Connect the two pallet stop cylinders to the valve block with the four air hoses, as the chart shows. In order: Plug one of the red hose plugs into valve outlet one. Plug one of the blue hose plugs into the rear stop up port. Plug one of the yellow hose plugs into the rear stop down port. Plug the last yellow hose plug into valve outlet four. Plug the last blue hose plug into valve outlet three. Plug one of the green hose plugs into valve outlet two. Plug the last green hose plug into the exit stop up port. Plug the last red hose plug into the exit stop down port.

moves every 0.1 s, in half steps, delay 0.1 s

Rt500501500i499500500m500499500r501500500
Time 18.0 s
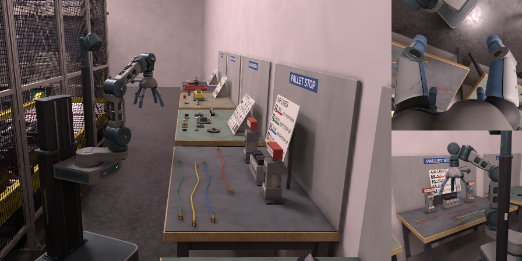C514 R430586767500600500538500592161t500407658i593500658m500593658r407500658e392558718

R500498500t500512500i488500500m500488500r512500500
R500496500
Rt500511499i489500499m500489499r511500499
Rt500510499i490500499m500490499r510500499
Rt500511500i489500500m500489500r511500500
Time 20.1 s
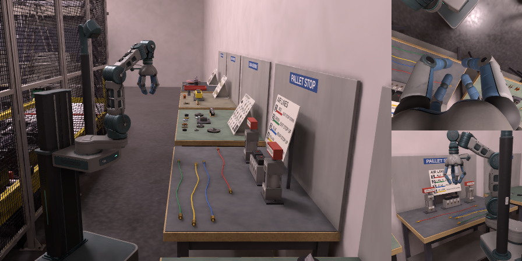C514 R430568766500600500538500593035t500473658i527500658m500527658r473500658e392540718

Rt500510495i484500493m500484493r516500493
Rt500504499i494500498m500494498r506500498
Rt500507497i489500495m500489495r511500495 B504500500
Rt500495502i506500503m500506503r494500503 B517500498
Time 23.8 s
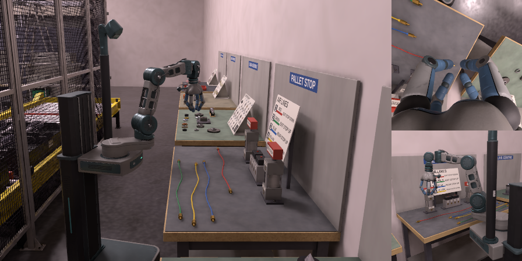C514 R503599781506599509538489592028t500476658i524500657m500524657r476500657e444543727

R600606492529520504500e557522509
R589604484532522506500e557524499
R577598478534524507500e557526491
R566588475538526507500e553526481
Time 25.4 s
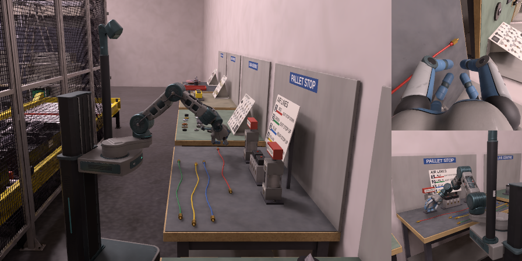C514 R543642766523565572581446523028t500476658i524500657m500524657r476500657e474562715

hold
hold
R498508509
R493518518
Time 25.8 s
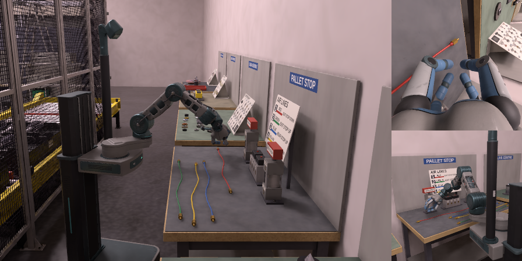C514 R543642766523565572581446523028t500476658i524500657m500524657r476500657e474562715

R487528529
R484532534
R485534536
R486534533
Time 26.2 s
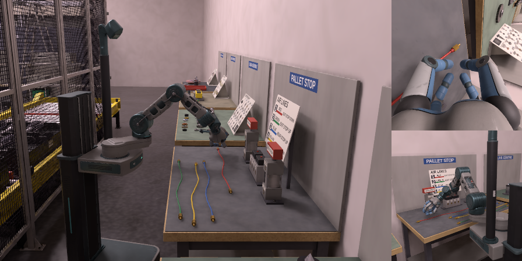C514 R540648772523565572581446523028t500476658i524500657m500524657r476500657e475563718

R487528527
R491520518
R496508509
hold
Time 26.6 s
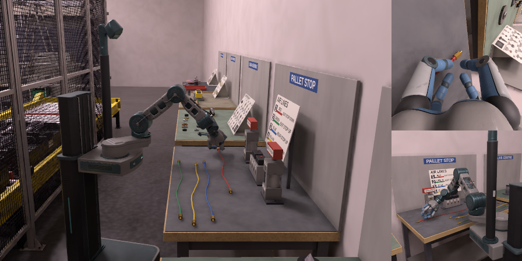C514 R538654777523565572581446523028t500476658i524500657m500524657r476500657e475565722

hold
R500500500
hold
R500502502
R501504504
R501506506
R500506508
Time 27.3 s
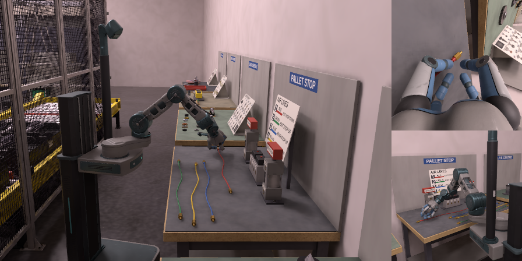C514 R538654778523565572581446523028t500476658i524500657m500524657r476500657e476565722

R500506508
R500508508
R501508506
R501506506
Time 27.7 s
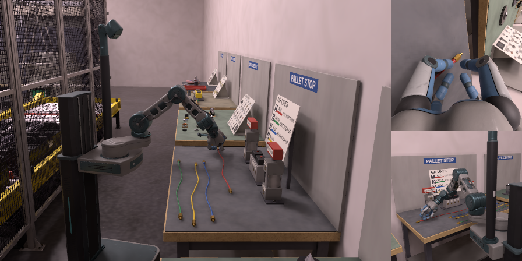C514 R538656780523565572581446523028t500476658i524500657m500524657r476500657e476566723

R502506508
R502506508
R502506508
R500506508
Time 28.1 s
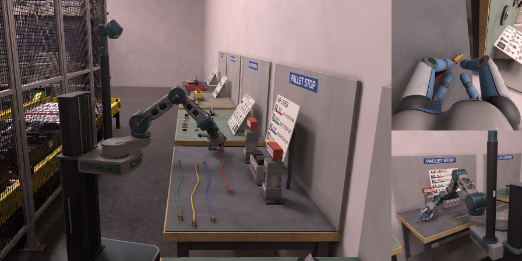C514 R539657781523565572581446523028t500476658i524500657m500524657r476500657e477567724

R499506506
R498506502
R500504500
R500504500
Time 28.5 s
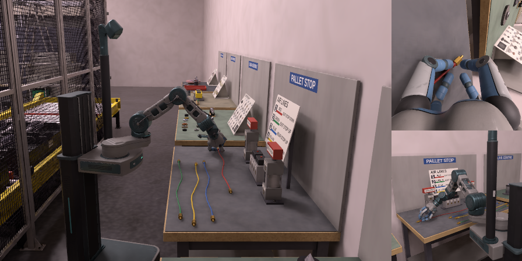C514 R539658783523565572581446523028t500476658i524500657m500524657r476500657e478568725

hold
R500504500
hold
R500504500
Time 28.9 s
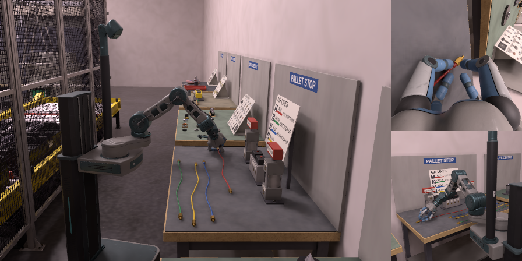C514 R539659783523565572581446523028t500476658i524500657m500524657r476500657e478569725

R500504500
R500504498
R500506498
R500506500
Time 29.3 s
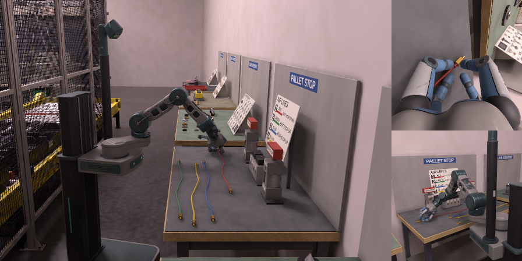C514 R539660783523565572581446523028t500477657i524500657m500524657r477500657e478569725

R500500500
Rt500498501
hold
Rt500498501r499500501
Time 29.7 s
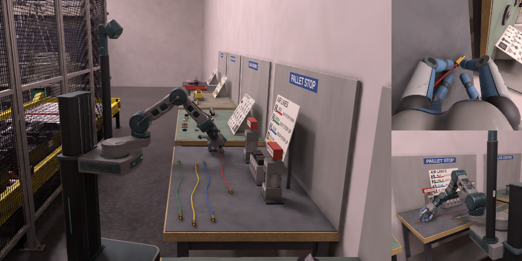C514 R539660783523565572581446523027t500477657i524500657m500524657r477500657e478569725

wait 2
R502494510t500497500
R502488520
R503492524t500499500
R502498520502500500500t500501500
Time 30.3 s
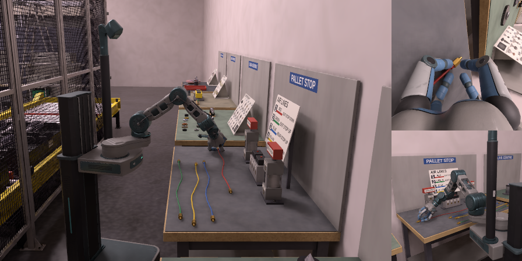C514 R539658785523565572581446523030t500475657i524500657m500524657r477500658e478568726

Rt500502500
R501502504t500505500i495500500m500495500r506500500
Rt500505500
R500504500t500505500r506500500
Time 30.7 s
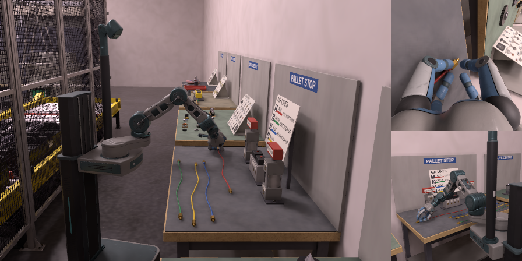C514 R539658787523565573581446522025t500478658i522500657m500522657r479500658e478569727

Rt500505500i495500500m500495500r506500500
R500504498t500505500i495500500m500495500r506500500
R500504498t500506499m500495500r506500499
R500504500t500500499i495500500m500495500r507500499
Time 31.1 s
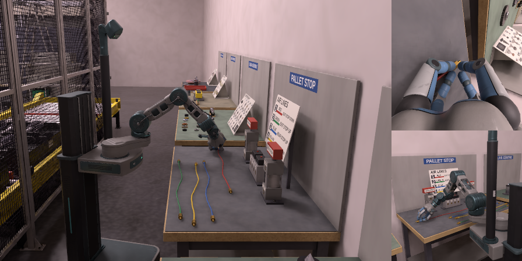C514 R539659787523565573581446522014t500484658i516500657m500516657r485500658e478569727

Ri495500500m500495500r507500499
R498504502t500499500i495500500m500495500r507500499
Ri495500500m500495500r507500499
Rt500499501i494500500m500494500r502500499
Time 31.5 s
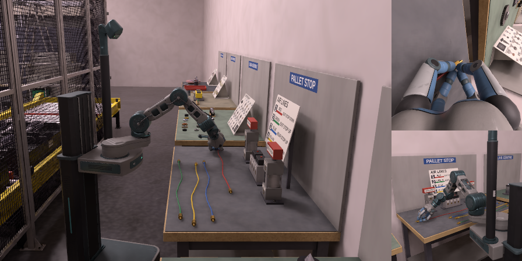C514 R539660787523565573581446522010t500483657i512500658m500512658r489500659e479570727

R500504500t500501500i497500499m500497499r504500498
Rt500505497i491500494m500490494r512500493
Rt500506497i490500494m500489494r513500494
hold
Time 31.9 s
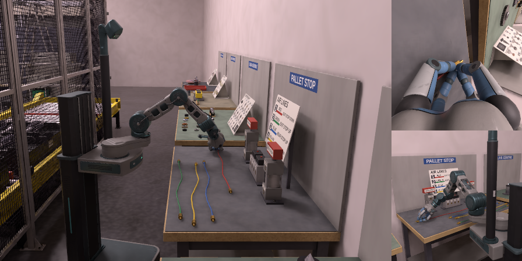C514 R539660787523565573581446522008t500484657i510500658m500511658r490500658e479570727

Rt500506498m500489494r512500494
Ri490500495m500488494r513500494
Rt500507497i488500494m500487493r514500493
R500504502t500508496i487500493m500486492r515500492
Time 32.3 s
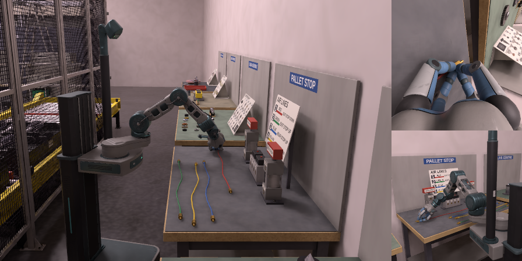C514 R539660787523565573581446522008t500484657i509500658m500511658r491500659e479570727

Rt500509496i486500492m500484491r516500491
Rr517500491
Rt500509495i485500491m500483490r518500489
R500494500t500510495i484500490m500482489r519500489
R500478498498502500500t500511495i483500490m500481489r520500488
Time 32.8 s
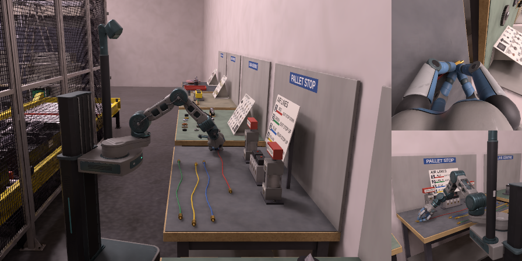C514 R539660787523565573581446522007t500485657i509500657m500511658r491500659e479570727

R501462484498508502500t500512494i482500489m500479488r521500487
R502452459498518502500i481500488m500478487r522500486
R504452436498528502500t500513493i480500487m500477486r524500485
R505456424498534502500t500514492i479500486m500476485r525500484
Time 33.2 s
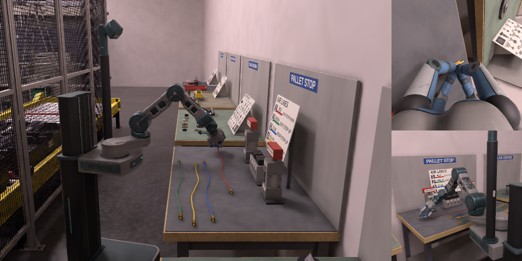C514 R540652781529566569584447515007t500485657i508500657m500510658r491500659e474564726

R504464418499536504500i478500485m500475484r526500483
R505468413499536504500t500515491i477500484m500474483r527500482
R505472411497536505500t500516491i476500484m500473482r528500481
R507478411497536505500t500517490i475500483m500472481r529500480
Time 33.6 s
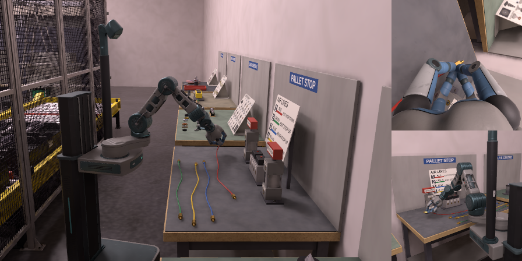C514 R541644763544567559586450493006t500485657i508500657m500510658r491500658e463555722

R507484411497538505500i474500482m500471480r530500479
R506490409497538505500t500518489i473500481m500470479r531500478
R504494409497536505500t500519489i472500480m500469478r532500477
R506498407497536505500t500520488i472500479m500468477r533500476
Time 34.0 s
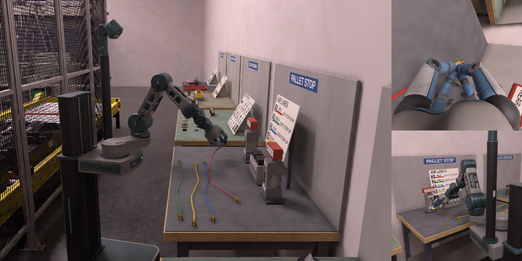C514 R542641744556570544583452471006t500485657i507500657m500510658r491500658e455549720

R506500405497538505500i471500478m500467476r534500475
R506500407497538505500t500521487i470500477m500466475r535500474
R506500407497538505500
R506500407497538505500t500522486i468500475m500465473r536500472e488500500
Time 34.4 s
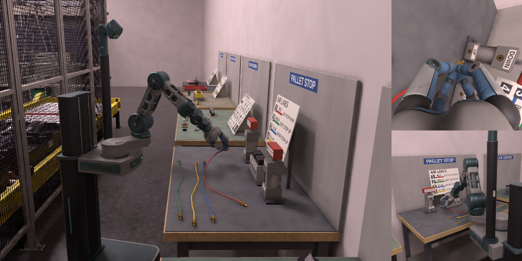C514 R544641724563573527574454450006t500485657i507500656m500510658r491500658e451547718

R506500405496538503500t500518490i475500482m500471480r530500479
R506500407496536503500t500516491i476500484m500473482r528500481
R512504408497538505500i477500484
R518510415497538505500t500515492i478500486m500475484r526500483
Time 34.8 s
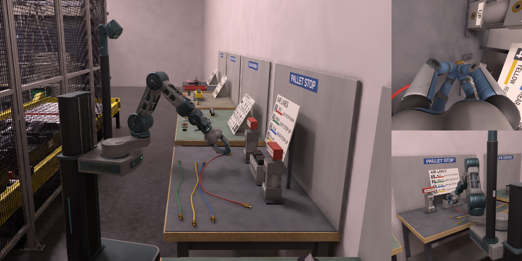C514 R545641703566575508559455433006t500485657i507500657m500510658r491500658e450547716

R528516435496534503500t500518489i474500481m500470479r531500478
R538524454496528503500t500521487i469500477m500466475r535500474
R542528473498522502500t500524485i466500472m500462470r539500469
R535526491498514502500t500527482i462500467m500459465r542500463
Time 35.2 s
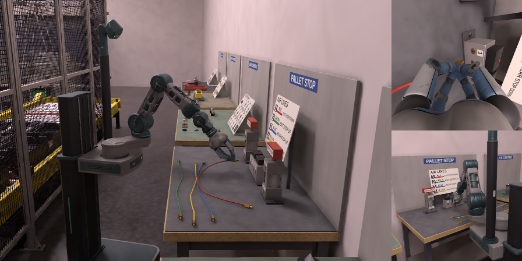C514 R551646690564576491543455422006t500485657i507500656m500510658r491500658e456550715

R523516502498506500500t500528480i461500465m500457462r544500461
R511506502t500529480i461500464m500457461r544500460
R502502502t500527481i463500467m500459464r543500462
Rt500523486i469500475m500464473r537500471
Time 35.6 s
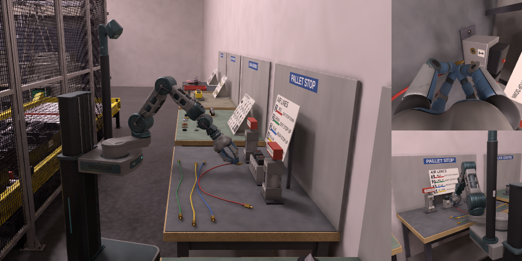C514 R555649689563577488540455420006t500485657i507500656m500510658r491500658e461553715

hold
R502500502
R513500506500500502500
R526500509501500504500
R533500512501500506500
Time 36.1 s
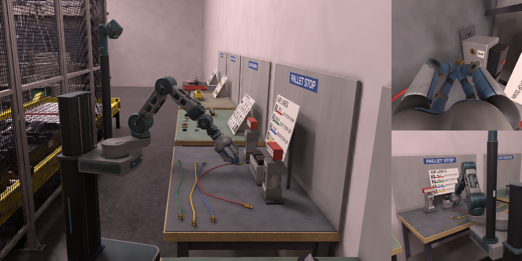C514 R556649689563577488540455420006t500485657i507500656m500510658r491500658e462554715

R535500511501500506500
R533498510
R527500505
R521500502
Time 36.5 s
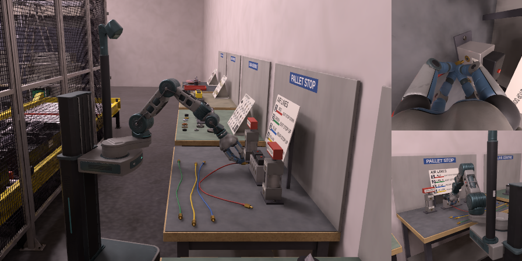C514 R564649692560579489541457420006t500485657i507500656m500510658r491500658e467557715

R516500501
R515498501
R515500501t500524485i467500473m500462470r539500469
R512500500t500527482i463500468m500459465r542500464
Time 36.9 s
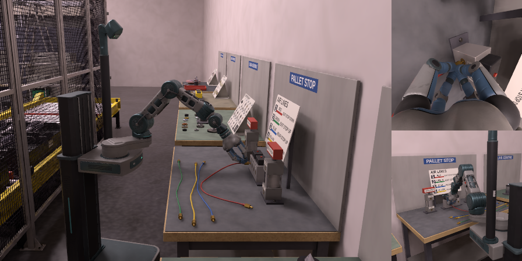C514 R567649692560579489542457420006t500485657i507500656m500510658r491500658e469558714

Rt500530479i460500463m500456460r545500458
Rt500531477i458500460m500454457r547500455
hold
hold
R513500502
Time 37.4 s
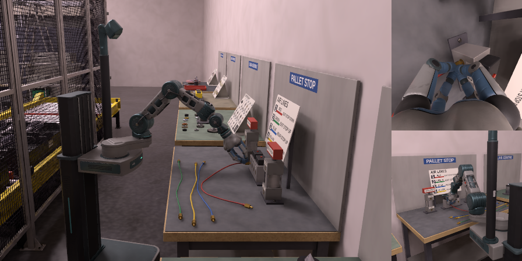C514 R568649692560579489542457420006t500485657i507500656m500510658r491500658e470559714

R519500502
R525500501
R527500501500498498500
R529500502
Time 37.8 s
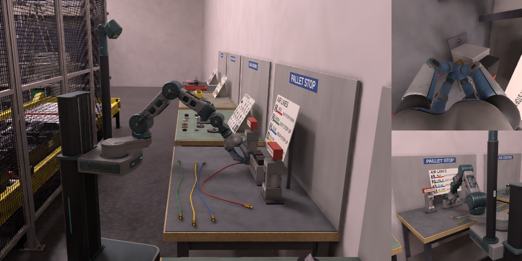C514 R569649692559580489542458420006t500485657i506500656m500510658r491500658e471559714

R525500501
R525500503499500496500
hold
R519500502
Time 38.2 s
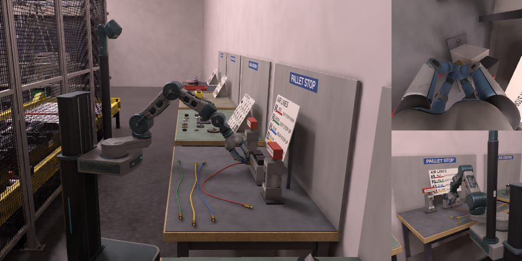C514 R570649692558581489543458420006t500485657i506500656m500510658r491500659e472560714

R511500502
R502500502
R494500501
R494500501
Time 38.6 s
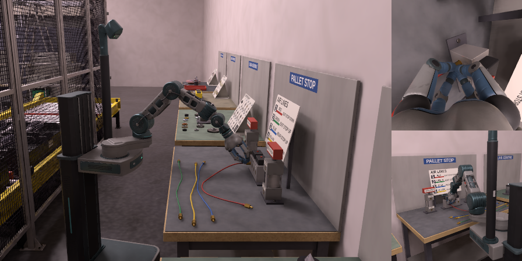C514 R569649692559580489542457420006t500485657i506500656m500510658r491500659e471559714

Rt500529480i461500464m500457461r545500459
Rt500530479i460500463m500456460r545500458
Rt500531478i459500461m500454457r547500455
hold
R498500500t500528481i463500466m500458463r543500461
R500500500t500514491i482500485m500477482r523500481
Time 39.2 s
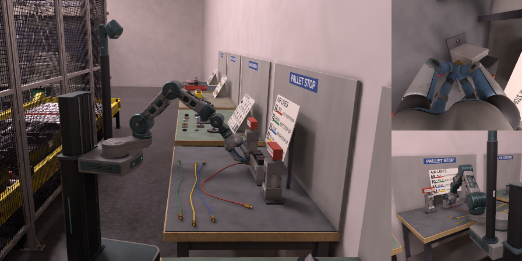C514 R569649692560579489542457420006t500485657i506500656m500510658r491500658e471559714

R502498500t500498498i507500498m500503496r496500495
R500498500t500492501i517500502m500513500r486500499
R492488502t500491502r484500501
R482478500i512500503r488500502
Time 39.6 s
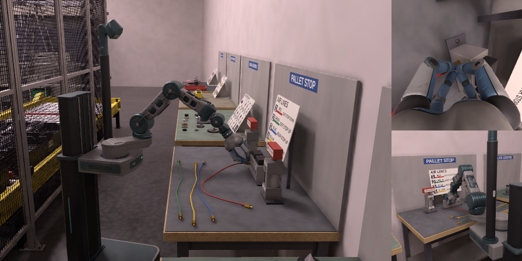C514 R569648692560579489542457420017t500481656i515500656m500516656r484500656e471559714

R466468503502492498500t500497501r495500501
R442468507502480498500m500502500
R426472509501470496500
R420480510503464493500t500501500
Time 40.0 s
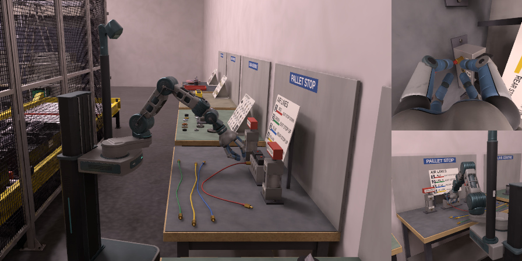C514 R560642693562578495549457424028t500476658i523500658m500523658r476500657e463554714

R418488510505460495500e445476480
R421494512505460495500
R424498515503460493500
R427504512503460493500
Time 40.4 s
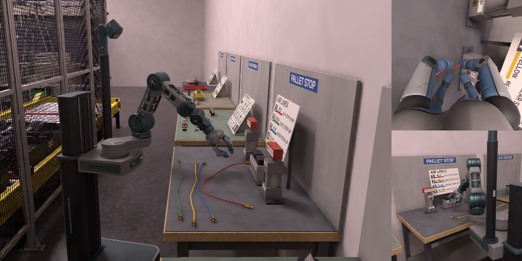C514 R544640697564575514565455439028t500477658i524500658m500523658r476500657e452548711

R429506510505460493500
R429506512505458495500
R429508514505458495500
R432512516505460493500
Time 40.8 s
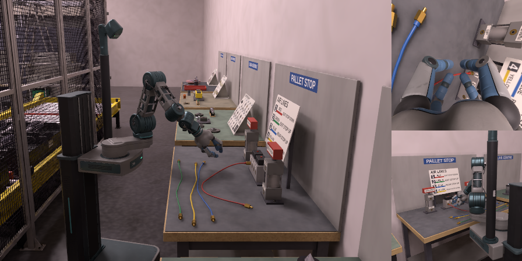C514 R528640700561572533578453459028t500477658i524500658m500523658r476500657e447546704

R436516517505460493500
R441522520505458493500
R452534524503460493500
R467546529503464495500
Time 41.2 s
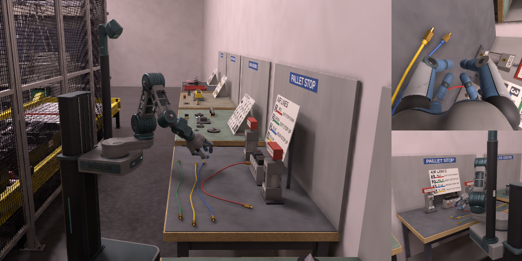C514 R515644705553568551584449481028t500477658i524500658m500523658r476500657e447547695

R482546530503472495500
R495540525502480498500
R501526516502488500500
R502512508
